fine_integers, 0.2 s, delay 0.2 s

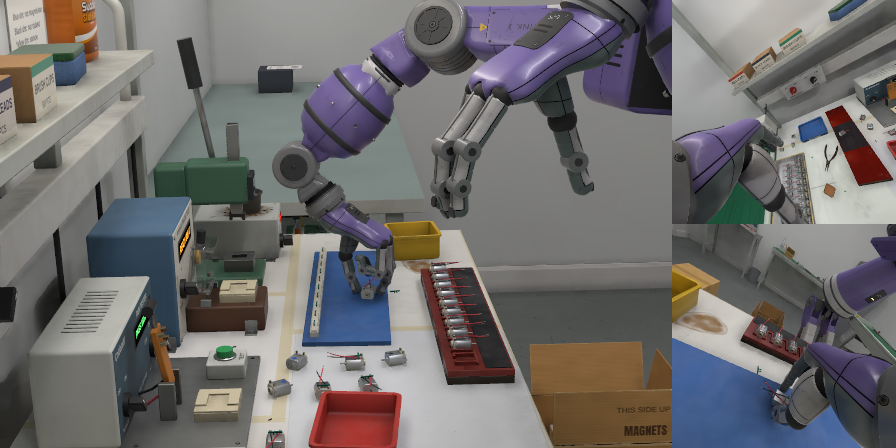R 391 -465 26, 0 0 -100, -85 52 0, 12, tips 15 28 125, 15 65 126, 6 43 75, -10 40 66. L 534 264 370, 0 0 -100, -100 0 0, 96, tips 15 12 123, 21 -106 124, 4 -106 125, -13 -107 122. Base. Camera 903 948 570, -30 -91 -28, -95 32 -3
39068,-46499,2615,15311,-27389,6,1171,1490,2762,12451,1538,6540,12564,598,4326,7459,-985,4014,6622,53414,26355,37012,22219,-22208,31,9600,1501,1199,12308,2111,-10567,12423,397,-10620,12530,-1255,-10690,12154,0,0,0

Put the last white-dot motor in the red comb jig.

39092,-46417,2492,15316,-27401,22,761,1490,3162,12451,1538,6140,12564,591,4313,7454,-987,4013,6631,53398,26363,37023,22220,-22208,34,9600,1500,1199,12308,2112,-10567,12423,397,-10620,12530,-1256,-10690,12154,6,10,0
